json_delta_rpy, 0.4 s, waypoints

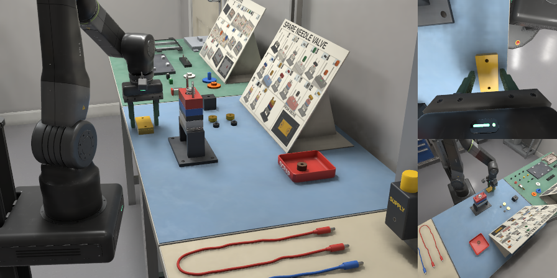R 229 264 19, 0 0 -100, -98 -20 0, 57. Base. Camera 363 -1150 598, 3 91 -41, 100 -4 -1

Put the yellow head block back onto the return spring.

{"arm": {"position": {"x": -0.5, "y": 0.5, "z": -3.6}, "rotation": {"roll": 0.3, "pitch": 0.4, "yaw": 0.0}}, "base": {"forward": 0.0, "left": 0.1, "turn_left": 0.0}}
